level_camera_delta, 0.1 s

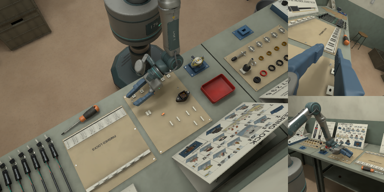R -109 906 431, -77 39 -51, -58 -7 81, 36. Camera 964, -5 90 43, 100 5 0

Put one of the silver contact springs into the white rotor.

R498506499509488509500
